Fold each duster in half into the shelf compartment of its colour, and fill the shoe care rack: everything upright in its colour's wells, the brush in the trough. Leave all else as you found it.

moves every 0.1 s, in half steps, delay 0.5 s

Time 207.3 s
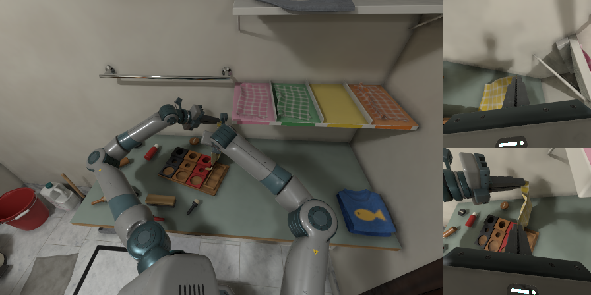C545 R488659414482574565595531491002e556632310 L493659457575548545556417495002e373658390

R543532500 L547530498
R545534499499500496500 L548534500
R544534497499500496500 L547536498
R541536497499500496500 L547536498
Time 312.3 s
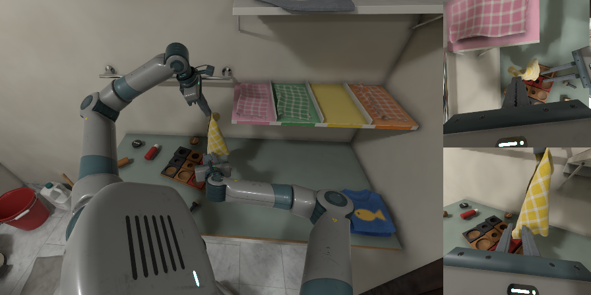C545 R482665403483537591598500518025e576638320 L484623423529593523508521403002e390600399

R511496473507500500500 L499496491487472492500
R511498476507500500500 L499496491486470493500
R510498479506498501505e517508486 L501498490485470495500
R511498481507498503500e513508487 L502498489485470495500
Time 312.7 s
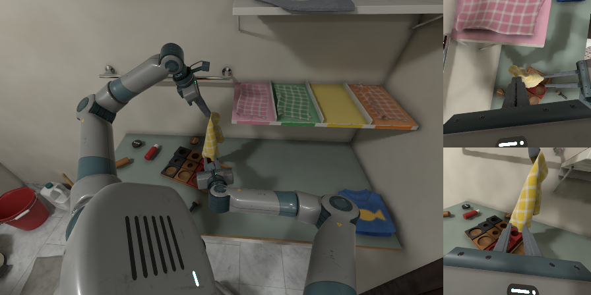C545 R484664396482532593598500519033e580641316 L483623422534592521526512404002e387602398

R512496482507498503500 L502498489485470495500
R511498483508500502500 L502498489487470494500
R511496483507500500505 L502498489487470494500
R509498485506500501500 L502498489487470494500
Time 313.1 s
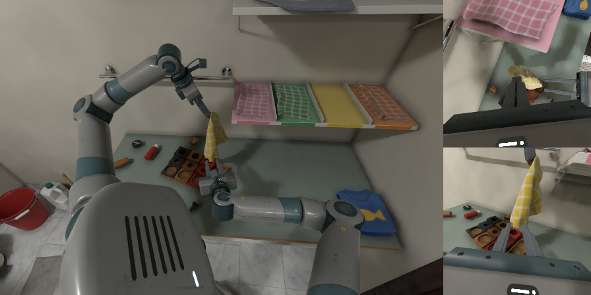C545 R486664392482529594598500519038e582644314 L483623421535591520542503410002e386601397

R511498483506498501500 L502498489485470495500
R511498483506498501500 L502498489485470495500
R513498484507498500505 L502498489485470495500
R512496485508500502500 L502498489487470494500
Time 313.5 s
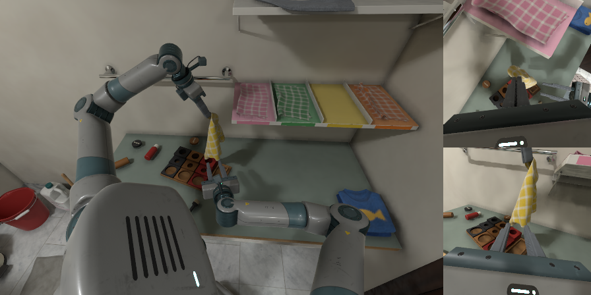C545 R488664390481525595598500520043e585645312 L483623420535592518558494419002e386600397

R511496483 L501498490487470494500
R511498483507500503500e516508485 L501498490487470494500
R512498482506498501504e515506483 L502498489485470495500
R512500482506498501500e517508482 L502498489485470495500
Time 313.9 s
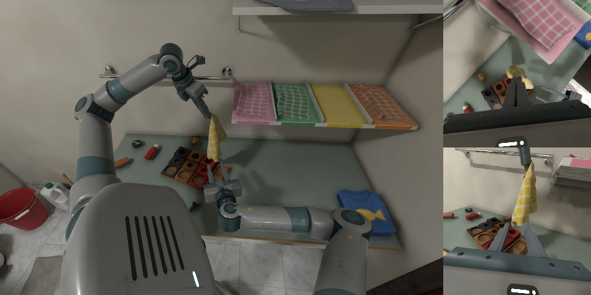C545 R490664387480521596598500521048e587647309 L484623418534593516571486431002e387600398

R512498482506500501503e515512483 L503498491485470495500
R512496482508500502500e512512482 L503498491487470494500
R510496482e512514482 L502498489487470494500
R510496482507498500500e514512481 L501498490487470494500
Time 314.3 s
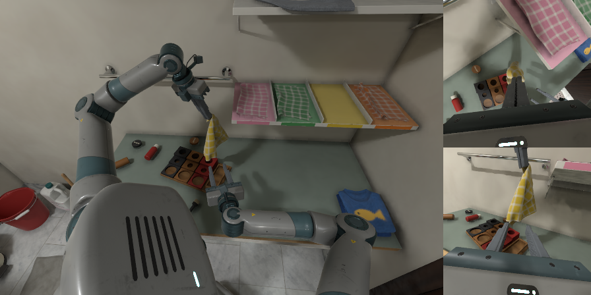C545 R492663385480518596598500521052e590649306 L484623417534593515582478447002e387600398

R510498482506498501504e514512481 L501498490487472494500
R509498485506498501500e512512482 L502498492487474494500
R507500486506500501500e509512485 L503498491488476496500
R507500488506500501500 L502498492491480497500
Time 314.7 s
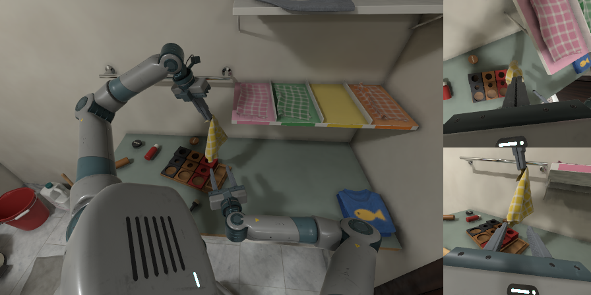C545 R494663382479514597598500521055e592651303 L485623416535593513589472464002e387600398

R506498491 L502496492493486497500
hold
R502498496501500502504
L501498497500498500500
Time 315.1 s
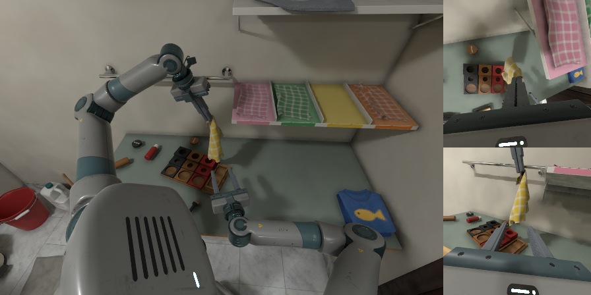C545 R496663380478511597598500522059e594654300 L485623414536593512593467482002e387600398

hold
R501498497500500500497
hold
hold
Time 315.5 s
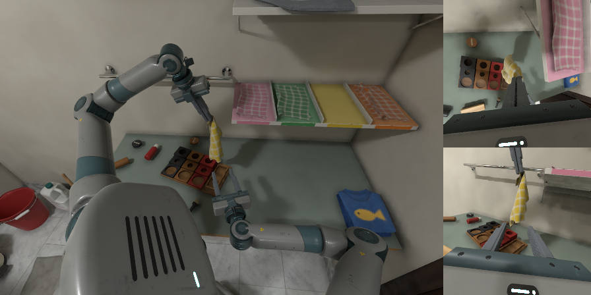C545 R496663379478509597598500522059e595654299 L485623414536593511593465490002e386600397

hold
hold
hold
hold
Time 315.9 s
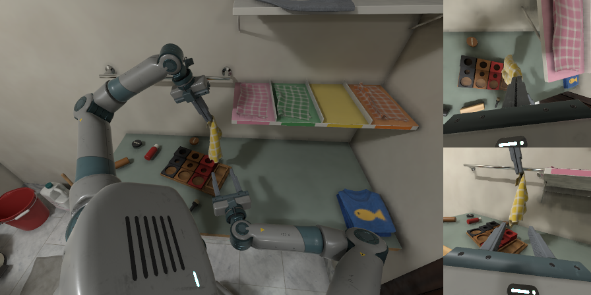C545 R497664379478509597598500522060e595655299 L485623414536593511593465491002e387600397

L501494494
hold
hold
L501496494
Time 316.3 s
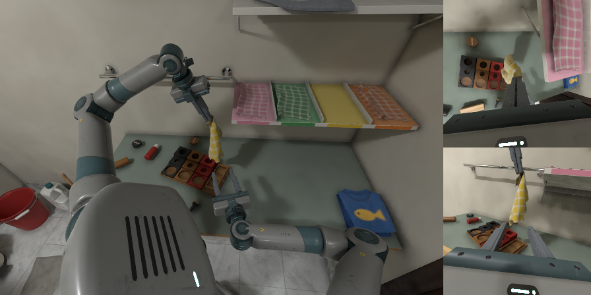C545 R496664379478509597598500522060e595655299 L485623414536593511593465491002e387600397

hold
hold
hold
hold
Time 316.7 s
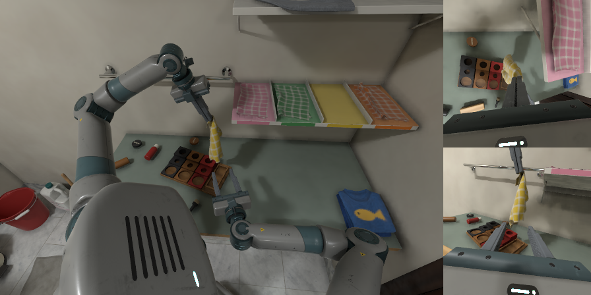C545 R496663379478509597598500522060e595655299 L485623413536593511593465491002e387600398

hold
hold
hold
hold
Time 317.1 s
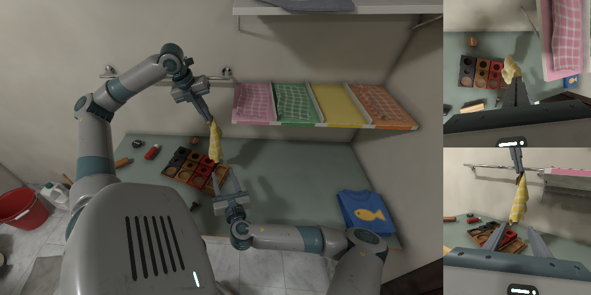C545 R496663379478509597598500522060e595655299 L485623413536593511593465491002e387600398

hold
hold
hold
hold
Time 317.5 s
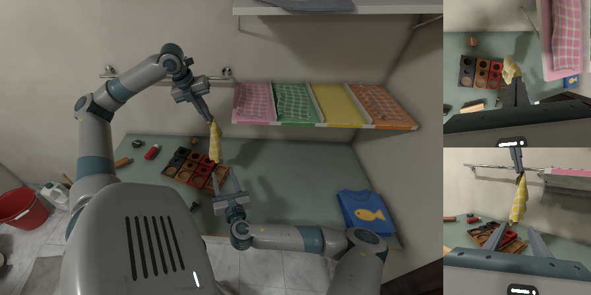C545 R496663379478509597598500522060e595655299 L485623413536593511593465491002e387600398

hold
hold
hold
hold
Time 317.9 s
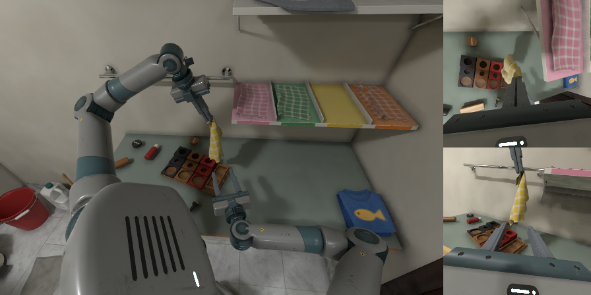C545 R496664379478509597598500522060e595655299 L485623413536593511593465491002e387600398

hold
L501496497
Re501496497 L501490497e500490500
Re499494496 L501480497e500480500
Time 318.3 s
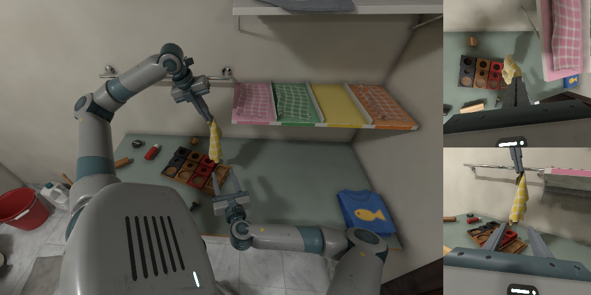C545 R496664379478509597598500522060e595655299 L485623413536593511593465491002e387600398

R501500497e499490491 L499472496e500472500
Re500490488 L499466496e503468501
Re497486485 L501458497e503462501
Re496484483 L501454497e504456502
Re496482483 L501448497e503452501
Re496482483 L499448496e503452501
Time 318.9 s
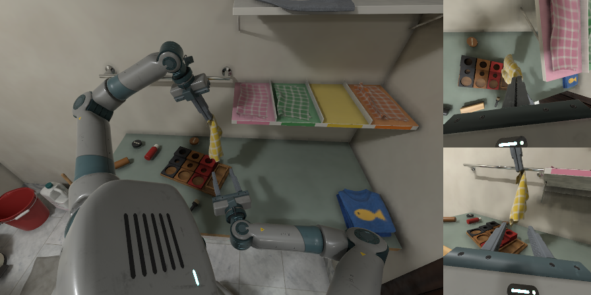C545 R497663379478509597598500522060e595654298 L485620413536593511593465491002e387597397

Re496482483 L499446496e504452502
Re495480484 L501448497e504452502
Re495478484 L501450497e504452502
R499498496e495478484 L501454497e501456502
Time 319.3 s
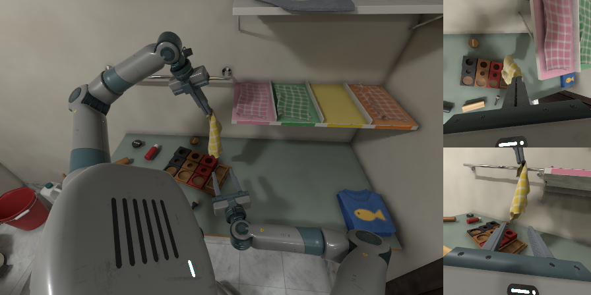C545 R497664379478509597598500522060e594651296 L485613413536593511593465491002e387589397

Re496480486 L501460497e501462502
R501496497e496484491 L501468497e503470501
Re498488494 L501476497e503478501
L501484497
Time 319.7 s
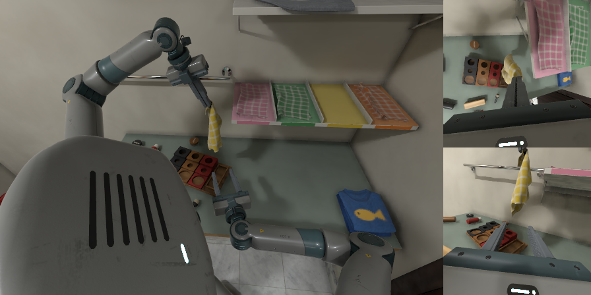C545 R496664379478509597598500522060e593648293 L485604413536593511593465491002e387581397

hold
hold
hold
R497496502502502499500
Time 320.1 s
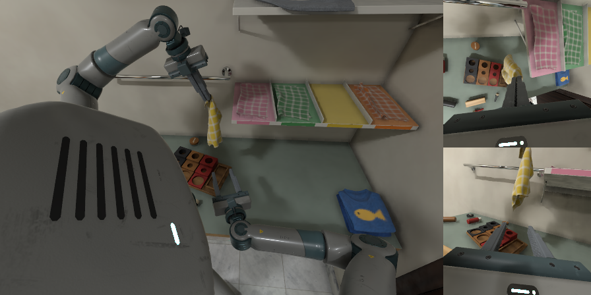C545 R496664379478509597598500522060e592645291 L485599413536593511593465491002e386575397

R494496509
R487494520504506499500
R484492530506508501500
R478490539508512502500e450518530
R474490544508514502500
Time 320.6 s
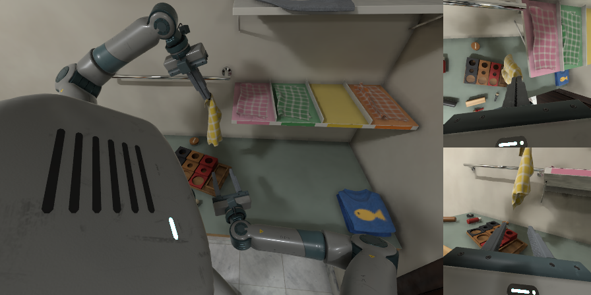C545 R496664379478509597598500522060e592645291 L485598413536593511593465491002e386574397

R472488545510514501500
R473488546510514501500
R473488546510514501500e438516533
R474488544508514502500e438512533
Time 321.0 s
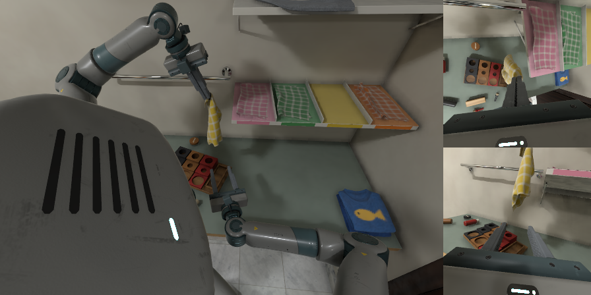C545 R494663384482506598598500518060e586648294 L485598413536593511593465491002e386574397

R476490544507512500500e440508532
R479490545507512500497e444508527
R487490549507512500500e449504524
R491490552507510500500e453500524
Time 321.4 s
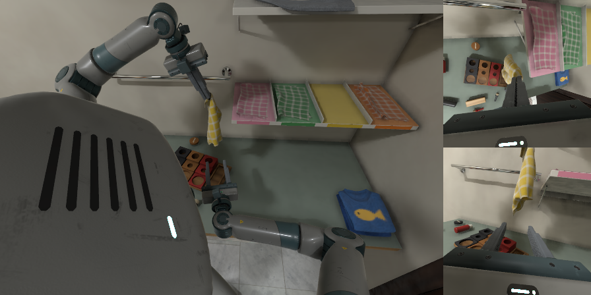C545 R489661393491500600600499509060e576652300 L485598413536593511593465491002e386574397

R496490553507510500500e458496523
R496490553507508500496e460494524
R499488553e465492523
R499490553503504501500e472488523
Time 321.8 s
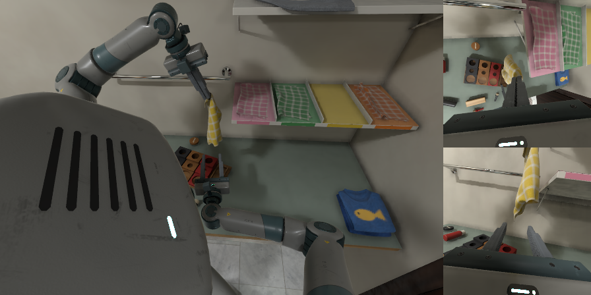C545 R485660401498495600600499502057e566653305 L485598413536593511593465491002e387574397

R502490551e478484522
R504492546500500500497e482484519
R504492536e488486515
R503494522e492490510
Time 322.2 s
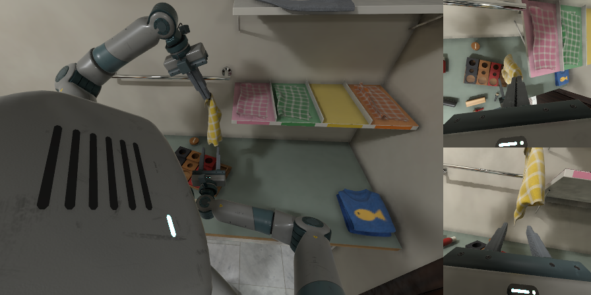C545 R484659411503491600600499497053e559652309 L485598413536593511593465491002e387574397

Re494494506
R501496502
hold
hold
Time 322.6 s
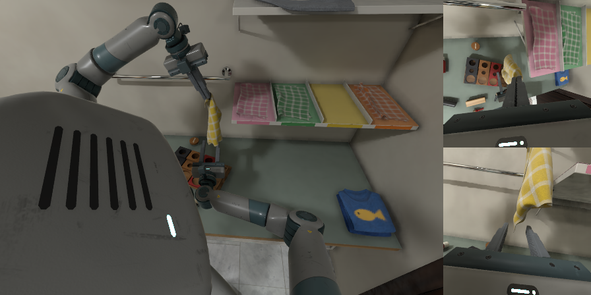C545 R485658420504491600600499496050e556650312 L485598413536593511593465491002e387574397

R501498497500500500485
hold
hold
hold
R501496497500500500485
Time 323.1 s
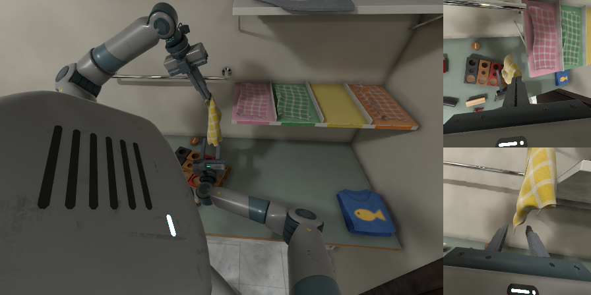C545 R485657421504491600600499496050e555649312 L485598413536593511593465491002e387574397

hold
hold
R501498497
R501498497500500500489
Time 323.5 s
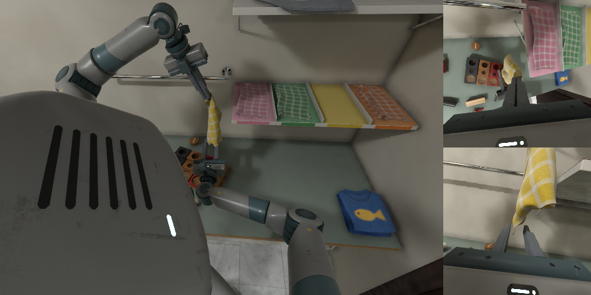C545 R485657421504491600600499496035e555649312 L485598413536593511593465491002e387574397

hold
hold
hold
R501496497502500499495
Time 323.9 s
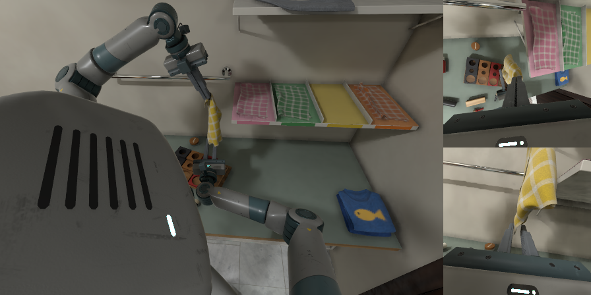C545 R485657421504491600600499496020e555649312 L485598413536593511593465491002e387574397

hold
hold
hold
hold
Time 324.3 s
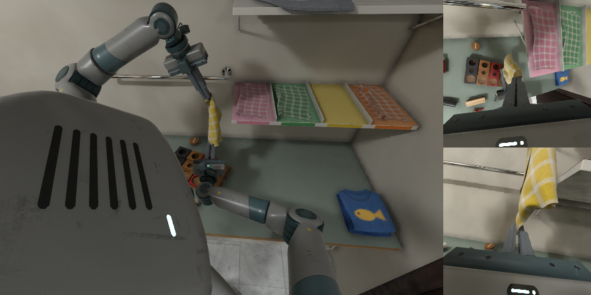C545 R485657421504491600600499496008e555649312 L485598413536593511593465491002e387574397

hold
hold
hold
hold
